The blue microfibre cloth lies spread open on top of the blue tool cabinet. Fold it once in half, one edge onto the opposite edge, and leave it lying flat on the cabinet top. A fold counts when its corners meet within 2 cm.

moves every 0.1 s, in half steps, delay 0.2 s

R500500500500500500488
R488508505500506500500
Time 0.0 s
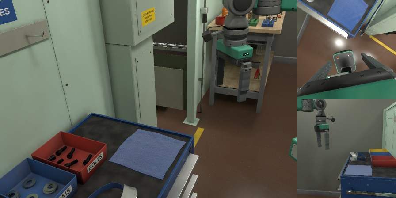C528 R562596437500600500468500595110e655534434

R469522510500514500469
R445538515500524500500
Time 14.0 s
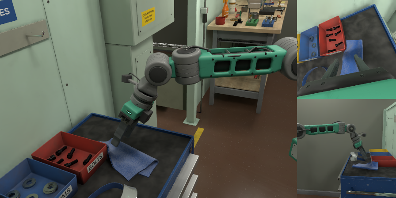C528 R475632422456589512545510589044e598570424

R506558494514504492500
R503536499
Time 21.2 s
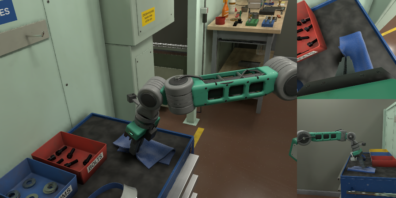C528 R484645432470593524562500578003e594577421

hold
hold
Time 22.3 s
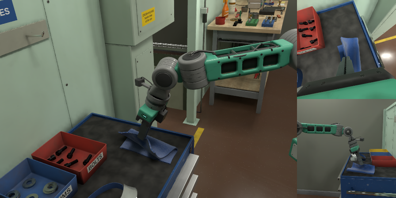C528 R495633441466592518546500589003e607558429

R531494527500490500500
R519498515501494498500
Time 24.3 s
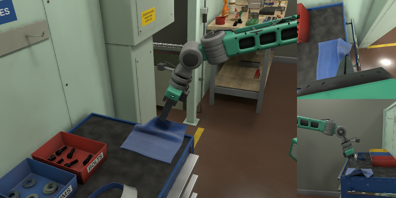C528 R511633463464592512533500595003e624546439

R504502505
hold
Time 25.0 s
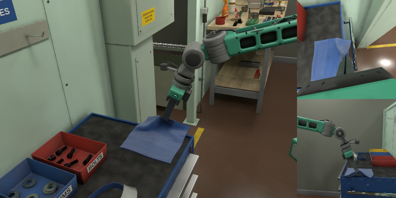C528 R513634465464593512532500595003e625546440

R475506456500502500500
R467506440
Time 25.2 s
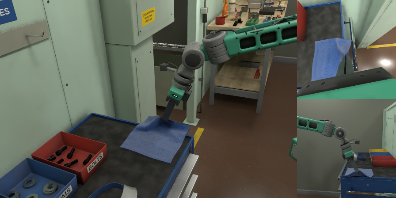C528 R511635463464593512532500595003e624546439

R462506430500502500500
R461502427500502500500
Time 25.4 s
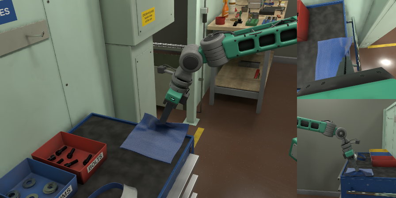C528 R508635457464593512533500594003e621548437

R461502427500504500500
R461504427
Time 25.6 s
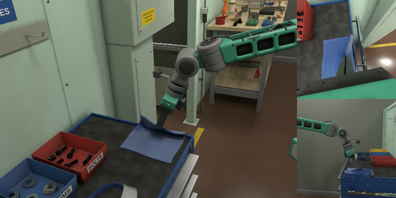C528 R503636448465593513534500594003e618550435

R463508435499502502500
R467510444
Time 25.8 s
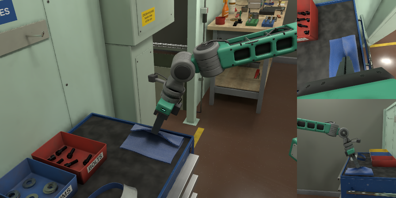C528 R500636442465593513535500594003e614552432

R476508457501502503500
R484508468
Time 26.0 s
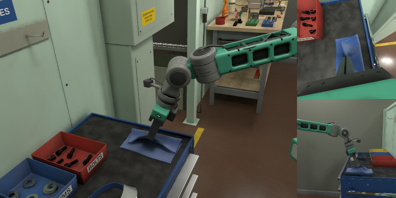C528 R496637435465593513536500593003e611555429

R490506481
hold
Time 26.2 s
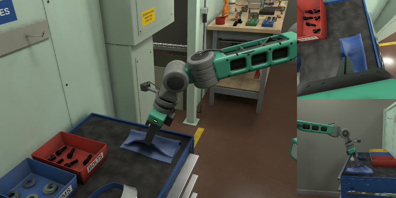C528 R495638432464592514536500593003e610556428

hold
hold
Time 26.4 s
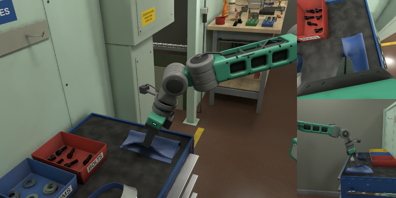C528 R494639432464592514536500593003e609557427

R494500494500508500500
R490502490499514497500
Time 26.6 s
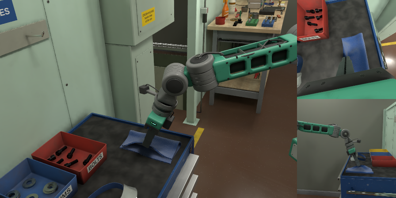C528 R495638432464592514536500593003e609557427

R489510487501514498500
R493518492500512500500
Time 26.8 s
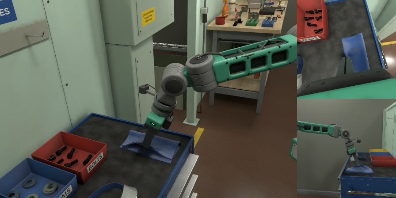C528 R494639431466593515541500591003e607559426

R498520496
R499518497
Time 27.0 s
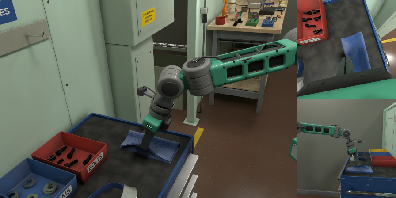C528 R493640430466593517545500589003e606560425

hold
R500504500
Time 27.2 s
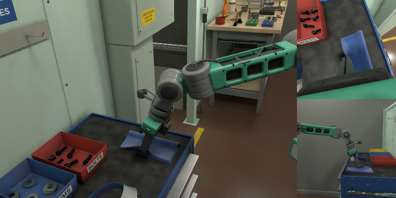C528 R493643430467593517546500589003e605561424

hold
hold
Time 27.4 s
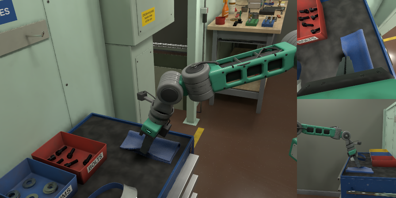C528 R493643430466593517546500589003e605561424

R500500500500502500517
hold
hold
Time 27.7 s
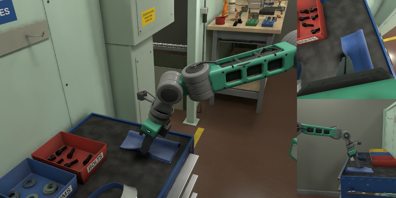C528 R493643430467593517546500589003e605561424

hold
hold
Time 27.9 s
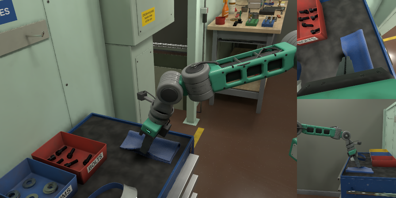C528 R493643430467593517546500589003e605561424

hold
hold
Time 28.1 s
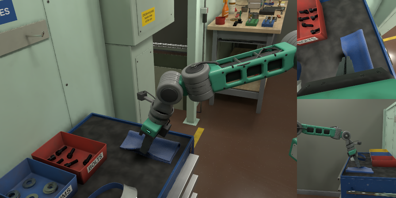C528 R493643430467593517546500589012e605561424

hold
R500500500500500500510
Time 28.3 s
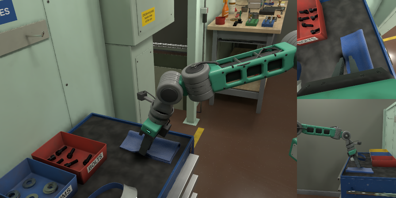C528 R493643430467593518546500589020e605561424

R498498496
R496496491500500500506
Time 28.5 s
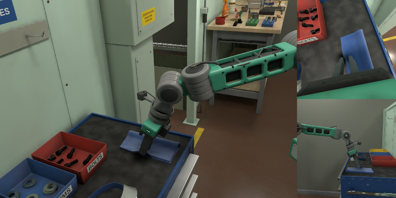C528 R493643430467593518546500589024e605561424

R492492486
R493484484500500500516
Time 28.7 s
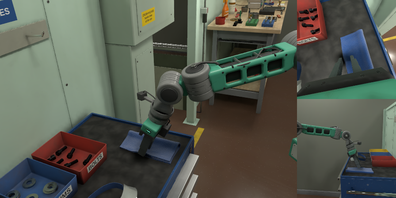C528 R492642429467593518546500589034e605562424

R499460490
R508434498500500500517
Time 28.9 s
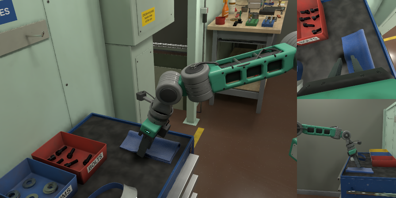C528 R491641428467593518546500589038e604562423

R524412507
R537408512
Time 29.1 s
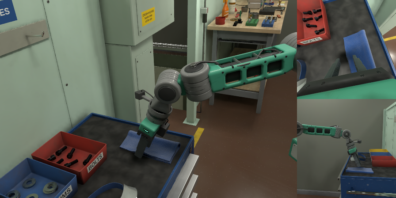C528 R491637427467593518546500589054e605561423

R540412514
R536432514
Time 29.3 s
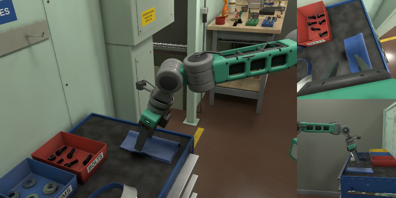C528 R494628428466593517546500589060e609556424

R520462509
R507486504
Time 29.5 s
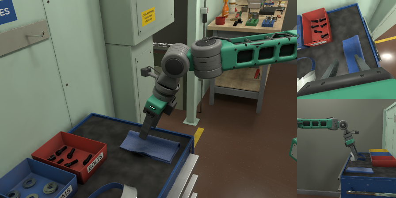C528 R498619429466592517546500589060e613552424

hold
hold
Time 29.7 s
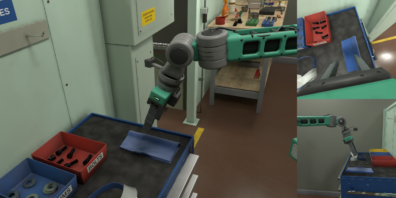C528 R500616430466593517546500589060e614552424

hold
hold
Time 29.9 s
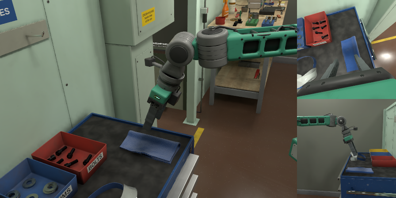C528 R500616430467593517546500589060e614552424

hold
hold
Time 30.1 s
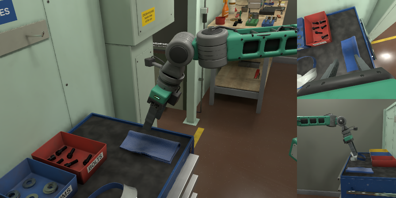C528 R500616430467593517546500589060e614552424

hold
hold
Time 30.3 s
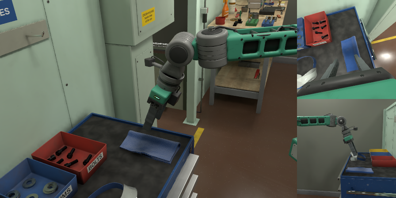C528 R500616430467593518546500589060e614552424

hold
hold
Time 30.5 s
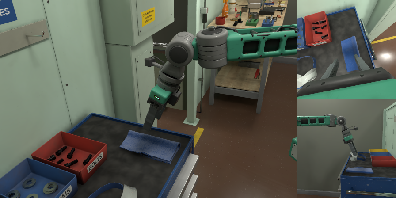C528 R500616430467593518546500589060e614552424

hold
